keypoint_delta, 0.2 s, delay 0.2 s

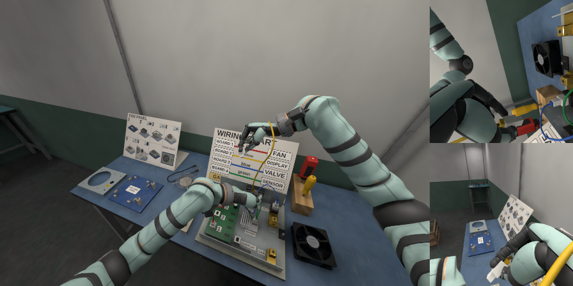R 74 247 327, -60 69 -41, -56 0 83, 0, tips -4 37 100, 15 37 102, 5 38 53. L 135 427 308, 54 51 67, -83 17 54, 8, tips 13 -24 104, 13 -53 104, 5 -37 61. Base. Camera 644, 0 57 82, 100 0 0

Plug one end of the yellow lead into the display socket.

R500500500t518520492i503485491m500500500 L500500500504499497495501503t500495501i500504501m499500501 B500500500
